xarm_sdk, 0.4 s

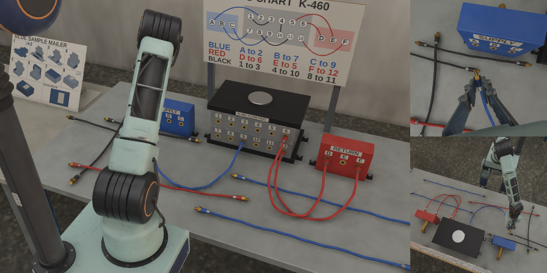R 571 252 940, 23 12 -97, 46 -89 0, 15. Base. Camera -427 -351 1782, 74 29 -61, 37 -93 0
arm.set_servo_cartesian([571.3, 252.3, 939.6, -179.7, -14.9, 27.1])
arm.set_gripper_position(95)
base.move(0.0, 0.0, 0.0)

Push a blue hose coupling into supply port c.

arm.set_servo_cartesian([590.0, 186.4, 934.6, -180.2, -15.3, 4.4])
arm.set_gripper_position(0)
